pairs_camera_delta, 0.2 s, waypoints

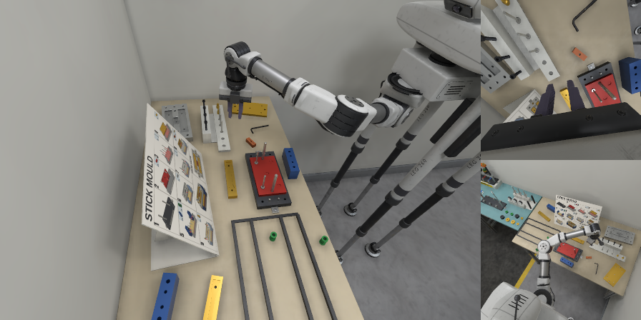R -20 -171 878, -5 67 74, 99 11 -3, 25. Base. Camera 1564, 5 -67 -74

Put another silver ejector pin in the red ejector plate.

position x=-37 y=-32 z=+44 rotation rx=+0.1 ry=-0.3 rz=+0.3 | base forward=+0 left=+0 turn_left=+0.0
